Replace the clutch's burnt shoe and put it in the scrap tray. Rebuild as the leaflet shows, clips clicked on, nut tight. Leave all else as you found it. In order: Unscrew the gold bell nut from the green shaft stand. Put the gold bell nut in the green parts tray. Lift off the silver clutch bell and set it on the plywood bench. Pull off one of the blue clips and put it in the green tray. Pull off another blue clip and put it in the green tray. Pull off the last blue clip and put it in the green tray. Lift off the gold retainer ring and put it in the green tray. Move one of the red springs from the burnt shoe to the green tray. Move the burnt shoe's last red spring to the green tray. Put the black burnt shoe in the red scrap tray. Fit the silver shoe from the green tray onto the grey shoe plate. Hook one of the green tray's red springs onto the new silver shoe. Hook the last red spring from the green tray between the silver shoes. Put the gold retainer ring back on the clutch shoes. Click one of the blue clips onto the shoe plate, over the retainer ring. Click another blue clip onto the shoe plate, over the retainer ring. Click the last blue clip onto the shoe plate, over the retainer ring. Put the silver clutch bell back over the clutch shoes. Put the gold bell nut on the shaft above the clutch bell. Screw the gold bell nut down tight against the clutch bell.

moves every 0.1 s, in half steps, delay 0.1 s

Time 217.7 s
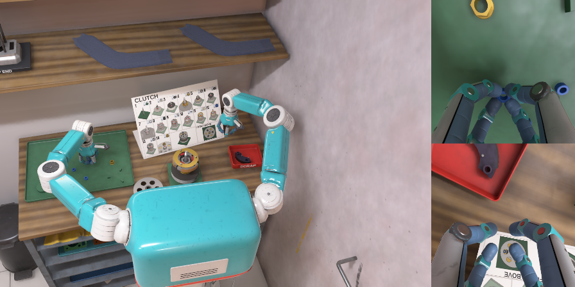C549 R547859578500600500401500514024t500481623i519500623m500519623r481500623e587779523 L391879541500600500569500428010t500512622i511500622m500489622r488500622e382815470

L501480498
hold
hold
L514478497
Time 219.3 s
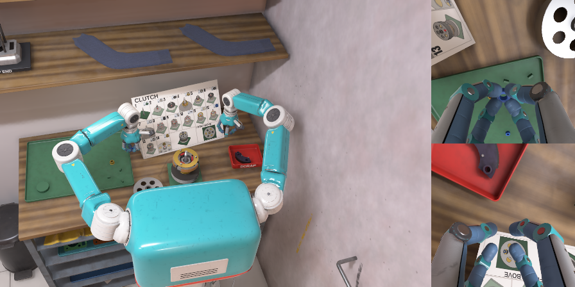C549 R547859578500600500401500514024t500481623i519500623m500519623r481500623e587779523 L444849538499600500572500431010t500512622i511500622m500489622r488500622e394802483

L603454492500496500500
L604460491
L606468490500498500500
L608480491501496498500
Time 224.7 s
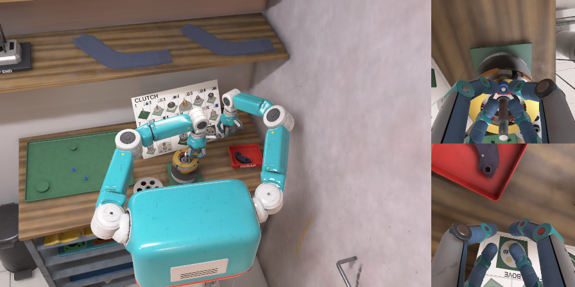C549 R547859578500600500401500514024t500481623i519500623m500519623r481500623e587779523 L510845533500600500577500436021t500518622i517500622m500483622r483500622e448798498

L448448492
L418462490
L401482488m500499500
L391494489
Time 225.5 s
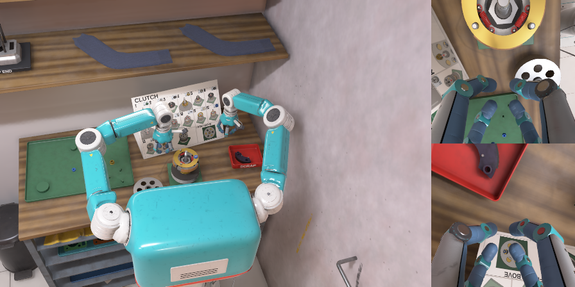C549 R547859578500600500401500513024t500481623i519500623m500519623r481500623e587779523 L473837530500600501577500436026t500520623i519500623m500480623r480500623e414794493

L396528488
L398536489
L398540489
L398540489
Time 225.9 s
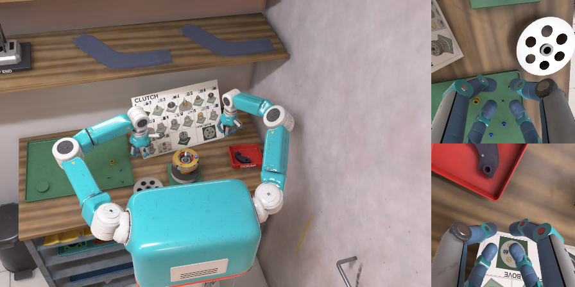C549 R547859578500600500401500513024t500481623i519500623m500519623r481500623e587779523 L450844528500600501577500436026t500520623i519500623m500480623r480500623e395798484

L399540490499502502500
L399538490
L398538489500500500500
L398540489
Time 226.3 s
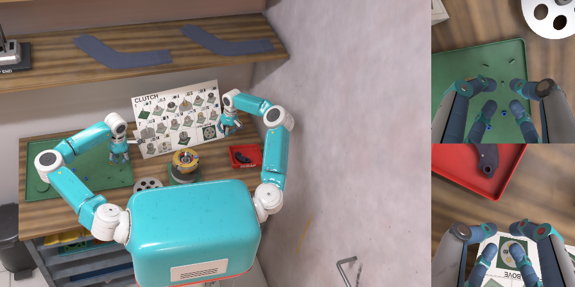C549 R547859578500600500401500513024t500481623i519500623m500519623r481500623e587779523 L427854526500600500576500435026t500520623i519500623m500480623r480500623e382802472

L399540487
L401540488
L399540490
L408542491
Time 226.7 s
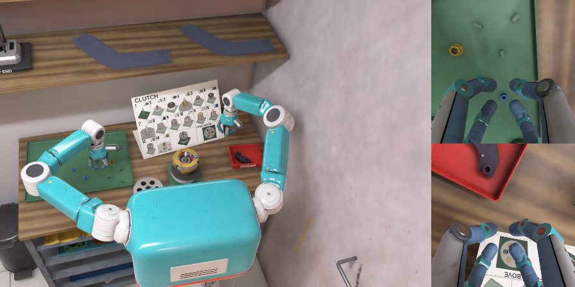C549 R547859578500600500401500514024t500481623i519500623m500519623r481500623e587779523 L405863523500600500577500436026t500520623i519500623m500480623r480500623e373805460

L423544491
L448544492
L472536496
L489520498
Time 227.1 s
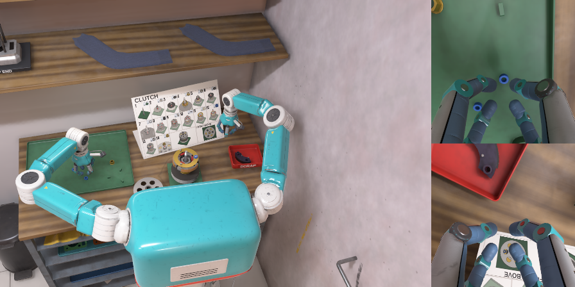C549 R547859578500600500401500514024t500481623i519500623m500519623r481500623e587779523 L390873522500600500577500436026t500520623i519500623m500480623r480500623e370808453

hold
hold
hold
L499518497r501500500
L499538494
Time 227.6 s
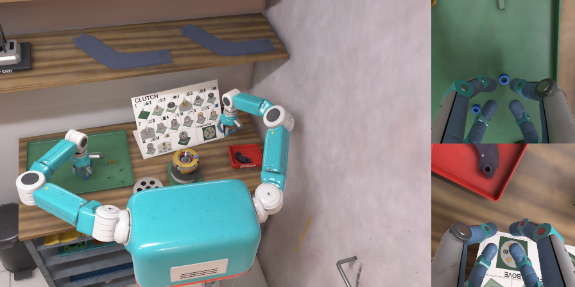C549 R547859578500600500401500514024t500481623i519500623m500519623r481500623e587779523 L390875522500600500577500436026t500520623i519500623m500480623r480500623e370810453

L499542494
L499532497
L501522498
L501516498
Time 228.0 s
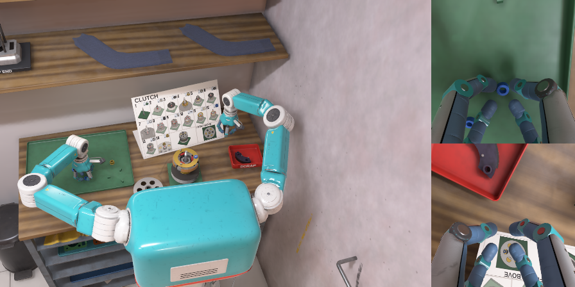C549 R547859578500600500401500514024t500481623i519500623m500519623r481500623e587779523 L389883522500600500577500436026t500520623i519500623m500480623r481500623e370813453

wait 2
Lr499500500
hold
Lt500496500i496500500m500504500r504500500
Lt500495500i495500500
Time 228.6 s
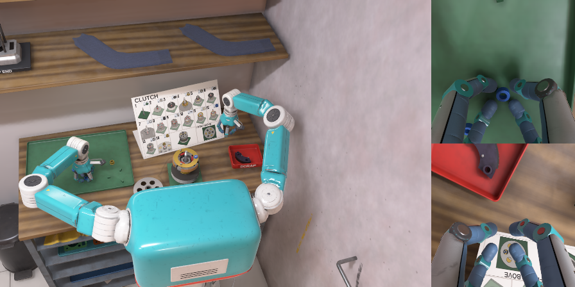C549 R547859578500600500401500514024t500481623i519500623m500519623r481500623e587779523 L389885522500600500577500436025t500519623i519500623m500481623r481500623e370814454

Lt500495500m500505500r505500500
Lt500495500i495500500m500505500r505500500
Lt500495500i495500500m500505500r505500500
Lt500495500i495500500m500505500r505500500
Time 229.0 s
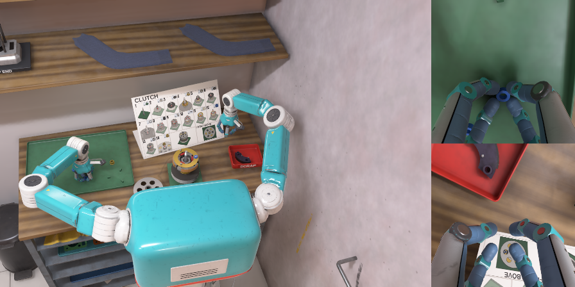C549 R547859578500600500401500514024t500481623i519500623m500519623r481500623e587779523 L389885522500600500577500436016t500514623i514500623m500485623r486500623e370814454

Lt500497498i495500497m500505497r505500497
Lt500491494i486500492m500514492r514500492
Lt500485490i478500485m500522485r522500485
Lt500484490i477500485m500523485r523500485
